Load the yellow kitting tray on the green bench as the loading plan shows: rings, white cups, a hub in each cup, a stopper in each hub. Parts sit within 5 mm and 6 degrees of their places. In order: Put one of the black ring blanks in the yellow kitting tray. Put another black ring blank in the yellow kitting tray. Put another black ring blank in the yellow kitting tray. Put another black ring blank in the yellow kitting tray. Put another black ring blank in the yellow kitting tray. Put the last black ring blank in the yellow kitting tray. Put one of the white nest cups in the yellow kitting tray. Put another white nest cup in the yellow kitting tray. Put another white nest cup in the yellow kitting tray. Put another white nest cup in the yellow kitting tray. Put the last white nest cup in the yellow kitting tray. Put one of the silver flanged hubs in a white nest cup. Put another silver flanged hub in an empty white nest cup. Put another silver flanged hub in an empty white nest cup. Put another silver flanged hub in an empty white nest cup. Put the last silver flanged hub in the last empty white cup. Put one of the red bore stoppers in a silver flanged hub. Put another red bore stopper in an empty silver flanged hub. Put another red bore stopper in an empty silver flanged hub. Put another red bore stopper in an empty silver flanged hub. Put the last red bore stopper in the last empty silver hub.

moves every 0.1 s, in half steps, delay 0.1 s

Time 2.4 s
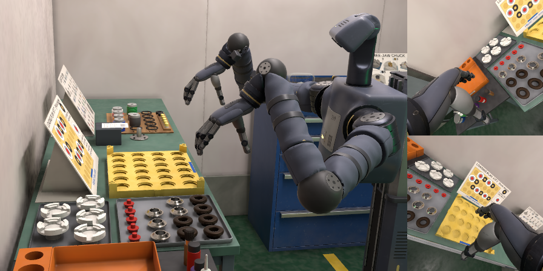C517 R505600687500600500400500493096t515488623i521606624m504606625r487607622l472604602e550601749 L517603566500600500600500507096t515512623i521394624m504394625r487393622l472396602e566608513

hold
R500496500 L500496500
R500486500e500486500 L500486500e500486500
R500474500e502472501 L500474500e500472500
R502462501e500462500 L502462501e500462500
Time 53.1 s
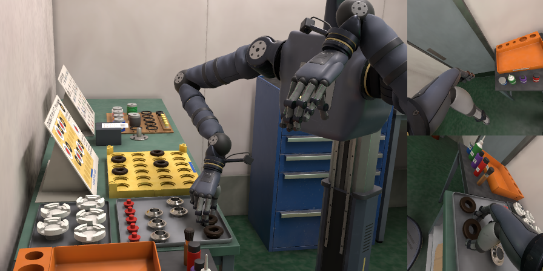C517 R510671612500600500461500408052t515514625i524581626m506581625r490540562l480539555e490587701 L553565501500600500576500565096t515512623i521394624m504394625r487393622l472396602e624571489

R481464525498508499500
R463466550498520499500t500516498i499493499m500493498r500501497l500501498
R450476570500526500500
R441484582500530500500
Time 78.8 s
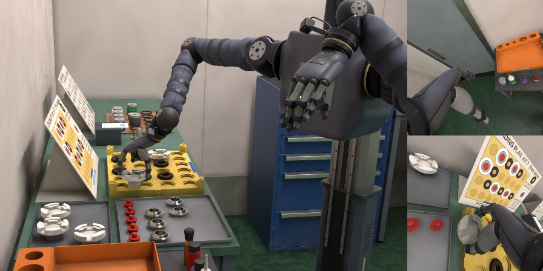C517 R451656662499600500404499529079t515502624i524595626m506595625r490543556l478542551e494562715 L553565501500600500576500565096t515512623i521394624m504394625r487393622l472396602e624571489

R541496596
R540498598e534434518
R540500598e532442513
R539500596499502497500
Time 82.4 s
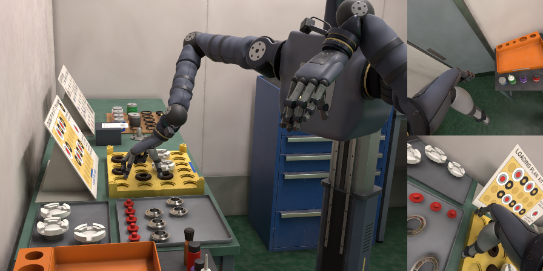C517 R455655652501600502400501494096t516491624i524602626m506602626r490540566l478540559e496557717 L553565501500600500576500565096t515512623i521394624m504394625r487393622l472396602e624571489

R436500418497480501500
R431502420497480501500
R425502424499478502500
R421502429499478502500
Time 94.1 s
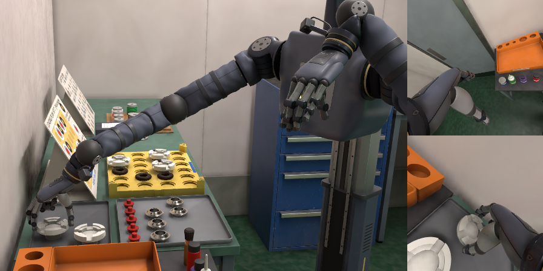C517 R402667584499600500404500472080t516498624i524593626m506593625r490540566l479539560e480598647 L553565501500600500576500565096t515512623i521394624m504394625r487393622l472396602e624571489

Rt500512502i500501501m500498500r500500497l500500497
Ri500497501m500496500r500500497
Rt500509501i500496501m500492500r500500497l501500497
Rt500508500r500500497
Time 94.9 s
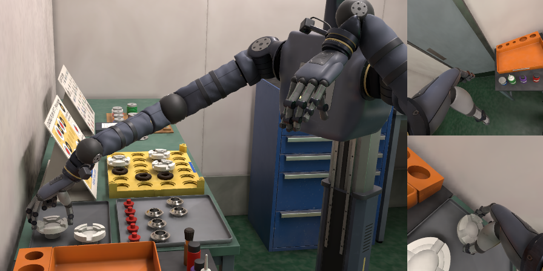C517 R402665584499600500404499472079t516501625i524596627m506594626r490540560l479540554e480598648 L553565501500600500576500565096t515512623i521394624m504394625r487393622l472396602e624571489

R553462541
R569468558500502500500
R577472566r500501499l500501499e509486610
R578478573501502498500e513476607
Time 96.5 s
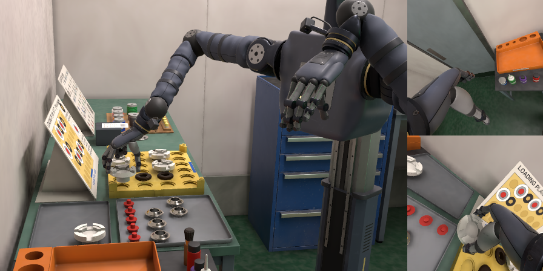C517 R441650655500600499402499480079t516501625i524596626m506594626r490542556l478542551e496555717 L553565501500600500576500565096t515512623i521394624m504394625r487393622l472396602e624571489

R479508606501504498500
R475514598
R476520585502502501500
R480528561
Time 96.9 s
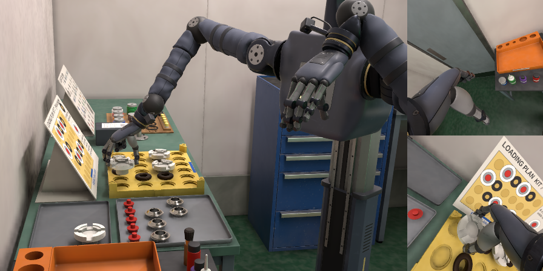C517 R436652678500600500402500482079t516501625i524596626m506594626r490542556l478542551e499544718 L553565501500600500576500565096t515512623i521394624m504394625r487393622l472396602e624571489

R487534538
R493522517
R498506504500502500500
hold
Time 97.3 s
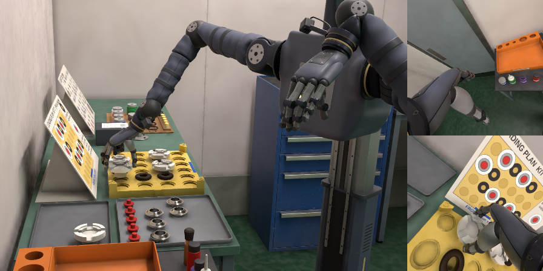C517 R434658685500600500402500482079t516501625i524596626m506594626r490542556l478542551e498547718 L553565501500600500576500565096t515512623i521394624m504394625r487393622l472396602e624571489

hold
hold
R500508500
R500516500
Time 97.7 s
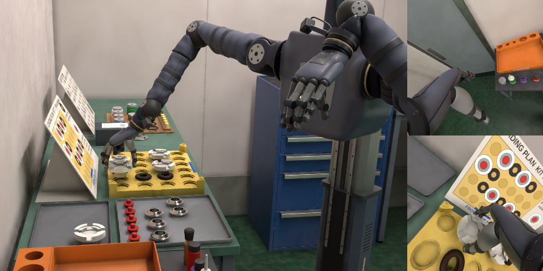C517 R434658685500600500401500483079t516501625i524596626m506594626r490542556l478542551e498547718 L553565501500600500576500565096t515512623i521394624m504394625r487393622l472396602e624571489

R503522499
R503522499
R500516500
R500508500t499507501m500494500r500501500
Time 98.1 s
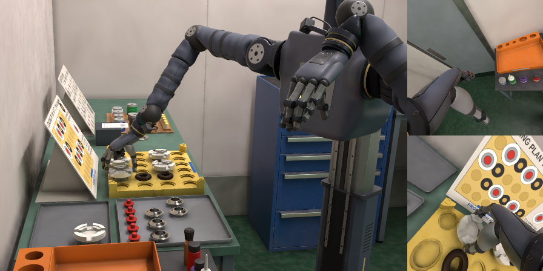C517 R434663685500600500401500483079t516501625i524596626m506594626r490542556l478542551e498551718 L553565501500600500576500565096t515512623i521394624m504394625r487393622l472396602e624571489

Rt500502500i500499500m500498500
R500498500t500499500i500501500m500501500r500499500
R500494500t500498500i500502500m500502500r500499500
R500488500t500497500i500504500m500503500
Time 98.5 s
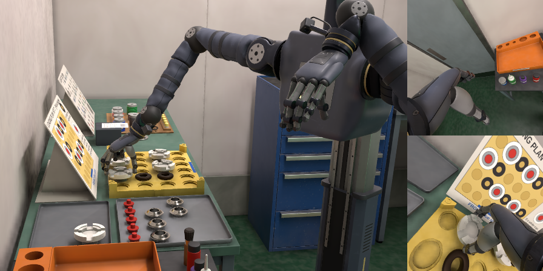C517 R434663685500600500401500483082t516500625i524596626m506596626r490542556l478542551e497552718 L553565501500600500576500565096t515512623i521394624m504394625r487393622l472396602e624571489

R503474499t500496500i500504499m500504500
R503464493t500494500i500504499m500506500r500500503l500499503
R511468463500506500500t500495500i500501500r500499503
R523482427500514500500i500504499r500499507l501498506
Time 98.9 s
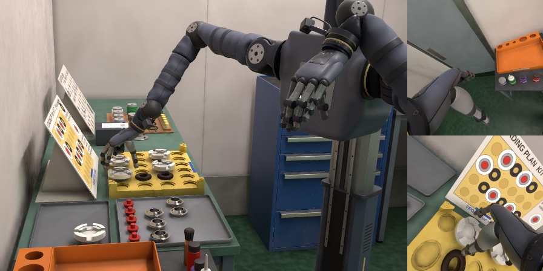C517 R434657683500600500401500484092t515494625i524599626m506601626r490541558l478541552e498548718 L553565501500600500576500565096t515512623i521394624m504394625r487393622l472396602e624571489

R526490405500518500500t500498500l501499503
R523494395500520500500
R520496392500522500500r500500502l500500502
R518498393500522500500r500500502l500499502
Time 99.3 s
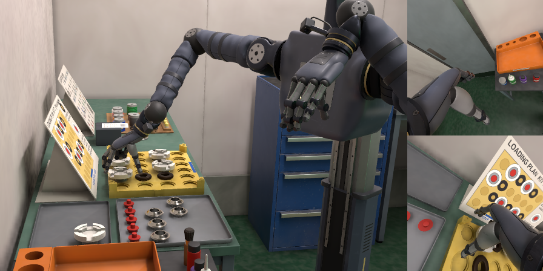C517 R439655662500600500400500498096t515491624i524602625m506602626r490540564l479540556e496554717 L553565501500600500576500565096t515512623i521394624m504394625r487393622l472396602e624571489

R511500392500520500500r500500502l500499502
R508500391500520500500l500500502e471602445
R503500391500522500500e470600430
R499500390500522500500e470594414
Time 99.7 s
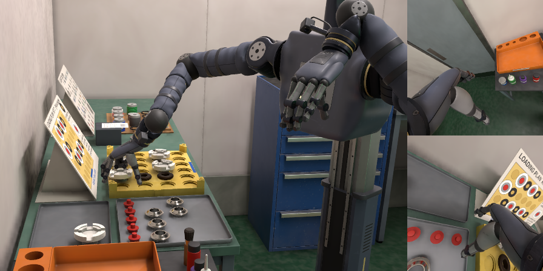C517 R442655638500600499401500514096t515491624i524602625m506602626r490540566l478539559e491575709 L553565501500600500576500565096t515512623i521394624m504394625r487393622l472396602e624571489

R495502390500520500500
R490502392502520501500l501500500
R485504393502522501500
R482504391500520500500
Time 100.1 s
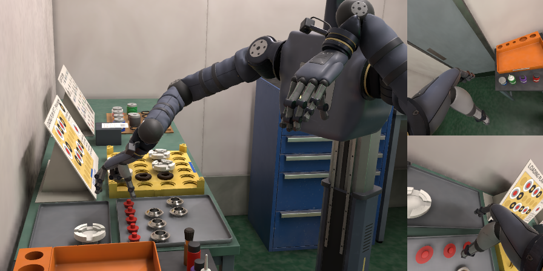C517 R440656614500600500405500530096t515491624i524602625m506602626r490540566l479539560e485594688 L553565501500600500576500565096t515512623i521394624m504394625r487393622l472396602e624571489

R478504394500520500500
R475504397499520502500
R473508401499520502500e498506376
R470510410499518502500
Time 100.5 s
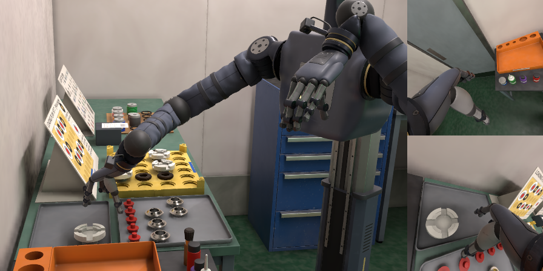C517 R435657591500600500410500544096t515491624i524602625m506602626r490540566l479539560e483603660 L553565501500600500576500565096t515512623i521394624m504394625r487393622l472396602e624571489

R473512429499514502500
R482514449499510502500
R488510476
R496502494
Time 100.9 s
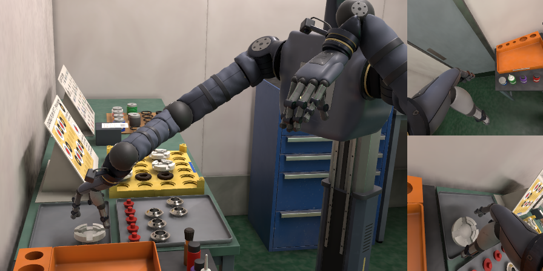C517 R430659576500600500415500553096t515491624i524602625m506602626r490540566l479539560e484602638 L553565501500600500576500565096t515512623i521394624m504394625r487393622l472396602e624571489

hold
R501500503500500500500
R500504500
R500516500
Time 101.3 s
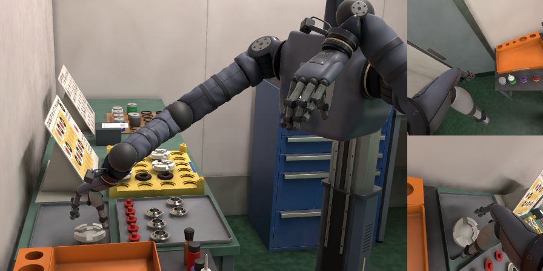C517 R430659577500600500415500553096t515491624i524602625m506602626r490540566l479539560e484601637 L553565501500600500576500565096t515512623i521394624m504394625r487393622l472396602e624571489

R500530500
R500534500
R499528502t500505501i500498500m500497500
R499516502t500513501i500490500m500489500
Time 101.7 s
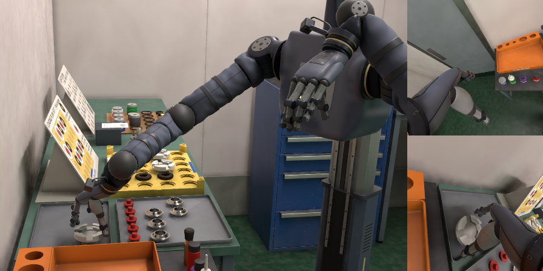C517 R430665576500600500415500553096t515491624i524602625m506602626r490540566l479539560e486603635 L553565501500600500576500565096t515512623i521394624m504394625r487393622l472396602e624571489

R500508500t500512500i500490500m500489500
Rt499506500i500490500m500489500
Rt500499500i500502500m500501500
Rt500505502i500501501m500501500r500500498l500500498
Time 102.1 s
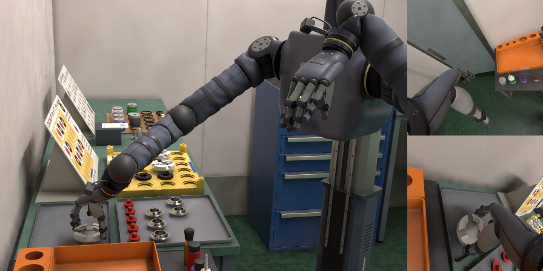C517 R429667577500600500415500553079t515498624i524593626m506593626r490540566l479539560e486604635 L553565501500600500576500565096t515512623i521394624m504394625r487393622l472396602e624571489

Rt501511502i500500501m500499500r500500497
Rt500509501i500497501r500500497l501500497
Ri500496500m500495499r500500497
Rr500500497l501501497
R499498502m500495500r500500497
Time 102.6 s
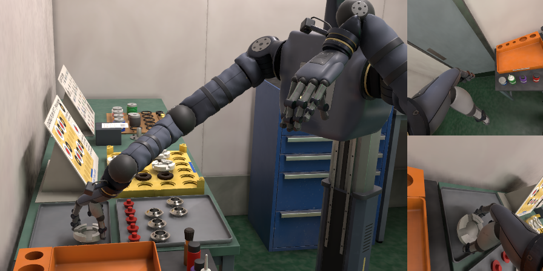C517 R430667576500600500415500553079t515501625i524595626m506595625r490540562l479539556e486604635 L553565501500600500576500565096t515512623i521394624m504394625r487393622l472396602e624571489

R501484503t500509500i499496500r500500497l500500498
R504472512500498500500r500501497l500500498
R511472541500492500500
R520478573500486500500e482502603
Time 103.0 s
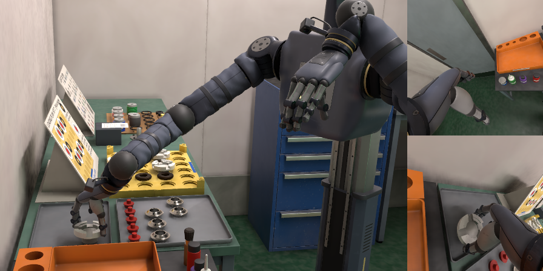C517 R430664577500600500415500552079t515501625i524595626m506594625r490541559l479540553e486603637 L553565501500600500576500565096t515512623i521394624m504394625r487393622l472396602e624571489

R526482595500484500500i500495501m500494500r500501498l500501499e486496624
R529486605500482500500e494490631
R530488607501480498500e500480632
R530490607501480498500r499501499l500501499e506468630
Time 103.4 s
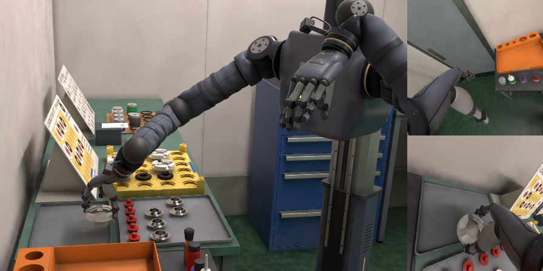C517 R435660596499600500409499542079t515501625i524594626m506594625r490542557l479541552e483603662 L553565501500600500576500565096t515512623i521394624m504394625r487393622l472396602e624571489

R528490606501480498500
R530490607501480498500
R530492607500480500500
R530494607500480500500
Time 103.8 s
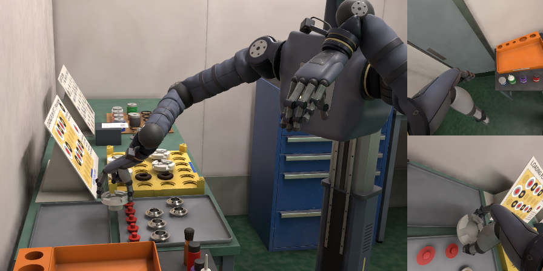C517 R442658620500600500404499527078t515501625i524594626m506594625r490543556l478542551e486594690 L553565501500600500576500565096t515512623i521394624m504394625r487393622l472396602e624571489

R528492606498480499500
R528492606499480497500
R531494605501480498500
R529496605500480500500
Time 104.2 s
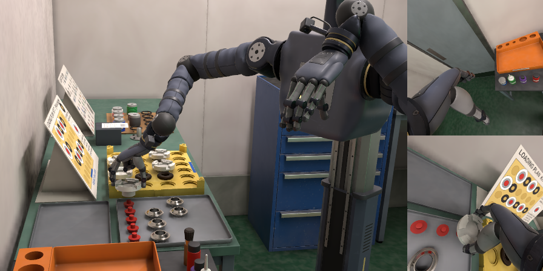C517 R448657643500600500401500512078t515501625i524594626m506594625r490543556l478542551e492573711 L553565501500600500576500565096t515512623i521394624m504394625r487393622l472396602e624571489

R528498602500482500500
R525500592501484498500
R519504575500486500500
R514508555500490500500
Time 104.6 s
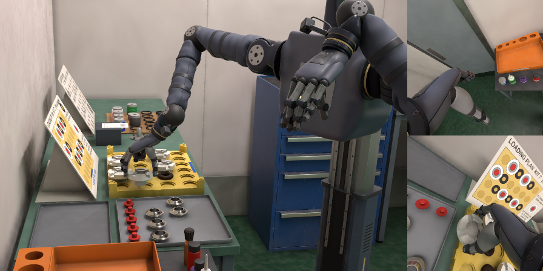C517 R454657665500600500400500498078t515501625i524594626m506594625r490543556l478542551e497549718 L553565501500600500576500565096t515512623i521394624m504394625r487393622l472396602e624571489

R510506530
R503502510t501510501
hold
hold
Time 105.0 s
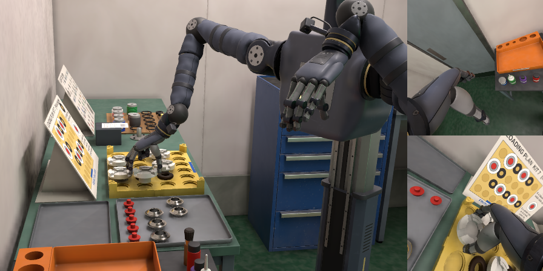C517 R456658673500600500400500493078t516501625i524594626m506594625r490543556l478542551e498544718 L553565501500600500576500565096t515512623i521394624m504394625r487393622l472396602e624571489

R500508500
R499518502
R499522502
R500522500
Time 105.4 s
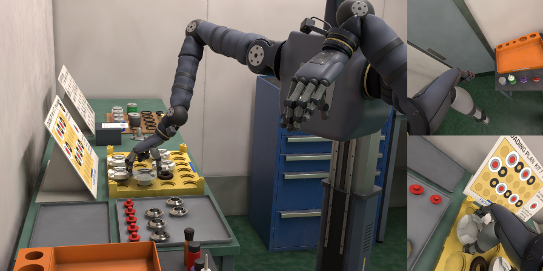C517 R456661673500600500400500493078t516501625i524594626m506594625r490543556l478542551e498546718 L553565501500600500576500565096t515512623i521394624m504394625r487393622l472396602e624571489

R500516500
R501510498t500507501i499497500m500496500
Rt500502500i500499500m500499500
R502498501t500499500i500501500m500501500
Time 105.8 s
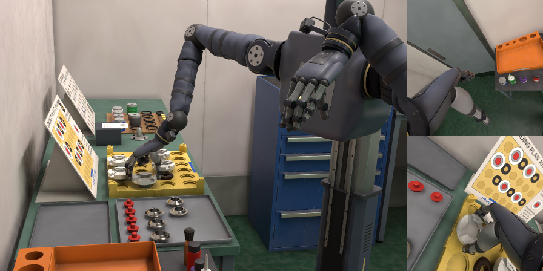C517 R456664673500600500400500494079t516500625i524594626m506594625r490543556l478542551e497550718 L553565501500600500576500565096t515512623i521394624m504394625r487393622l472396602e624571489

R501494503t500498500i500502500m500502500
R500488500t500497500i500503500m500503500
R500476500t500496500i500503501m500505500
R500466500t500494500i500503501m500507500r500500503l501498502
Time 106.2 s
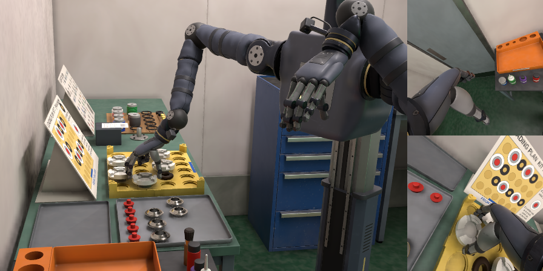C517 R456662673500600500400500494085t516497625i524598626m506597626r490543556l478542551e497549718 L553565501500600500576500565096t515512623i521394624m504394625r487393622l472396602e624571489

R501456498i500503500r500499504l501497503
R501452498t499497499i500503499r500498507l500499504
R500470500i500503499r500500504l500499503
R500490500r500500503
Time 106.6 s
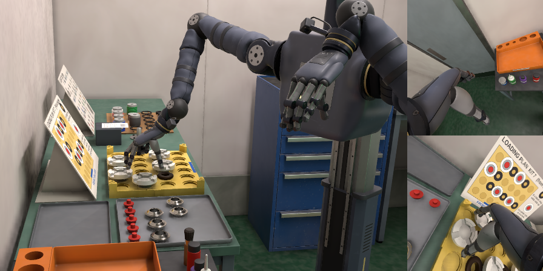C517 R456653673499600500400499494095t515492624i524602626m506603626r490541562l478539555e499541718 L553565501500600500576500565096t515512623i521394624m504394625r487393622l472396602e624571489

Rr500500502l501500502
Rr500500502l501500502
Rr500500502
R502500501l500500502
Ri499500500m500499500
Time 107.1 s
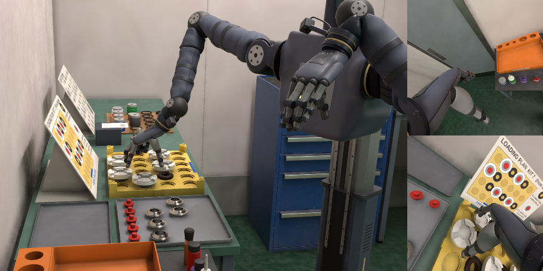C517 R456652673500600500400500494096t515491624i524603625m506603626r490541565l479539558e500539718 L553565501500600500576500565096t515512623i521394624m504394625r487393622l472396602e624571489

Rt500499500i497501500m499486499
Rt500498500i494502499m499457485
Rt500497500i493502499m500446461r500499501
Rm501462454
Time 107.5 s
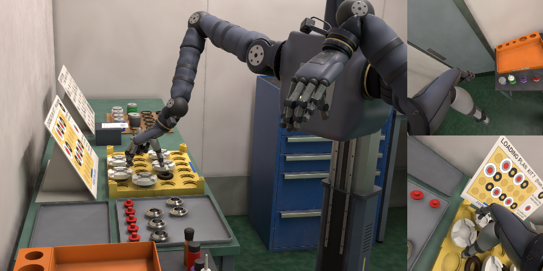C517 R456652673500600500400500494088t515490624i521603625m505582622r490541565l478539559e500539718 L553565501500600500576500565096t515512623i521394624m504394625r487393622l472396602e624571489

Ri497502499m501485467
hold
Rt500499500m500499496
hold
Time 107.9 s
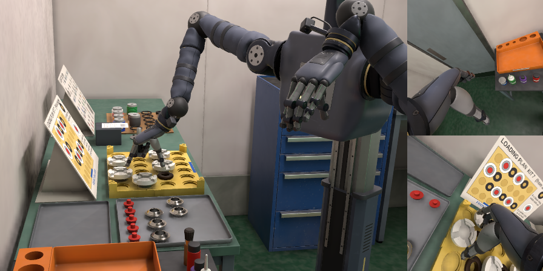C517 R456652673500600500400500494071t515488623i515605624m506544576r490540566l478539559e500539718 L553565501500600500576500565096t515512623i521394624m504394625r487393622l472396602e624571489

hold
hold
R510502491500504500500t500508502i500492502
R521502480500510500500t500512502i500489502
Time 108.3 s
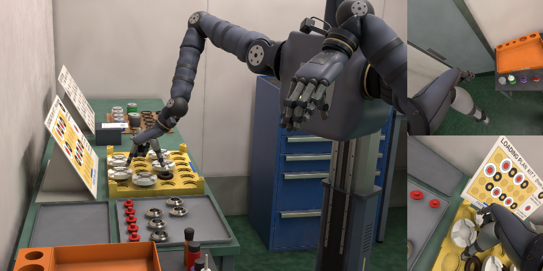C517 R456652673500600500400500494072t515487623i515605624m506543575r490540566l478539559e500539718 L553565501500600500576500565096t515512623i521394624m504394625r487393622l472396602e624571489

R533504466500518500500t500511501i500488501
R544508455500524500500t500511500i500489500
R552512448500528500500i500495500
R555514445500530500500t500504500i500497500m500500499r500500499
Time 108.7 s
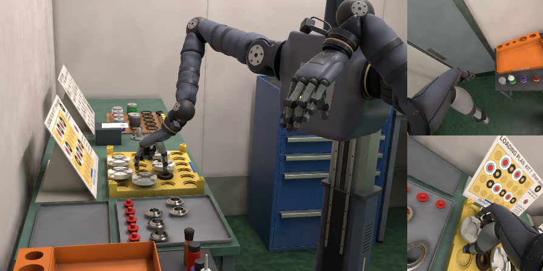C517 R463654666500600500400500506051t515501625i515590626m506543575r490540566l478539559e498546718 L553565501500600500576500565096t515512623i521394624m504394625r487393622l472396602e624571489

R557516445500530500500r500500499
R557516445500530500500t500501500
R553522448501528498500t500506500i500494500m500500498r500500498l501500499
R547526452503526499500t500499500i500501500m501500500r500500501l500500501
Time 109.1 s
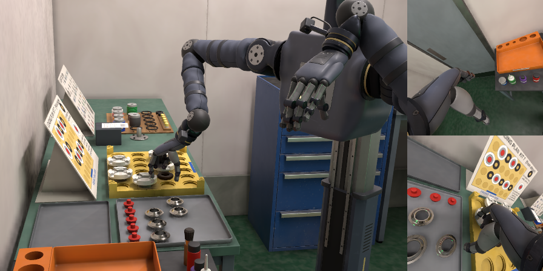C517 R475657654499600499404500529045t515505625i515587626m506543574r490540565l478539559e495566715 L553565501500600500576500565096t515512623i521394624m504394625r487393622l472396602e624571489

R536530465502520501500t500504500i500496500m500500499r500500499l501500500e495584464
R522532479500512500500t500499500i500502500m500500501r500500501l500500501
R510520491500506500500
R505508498
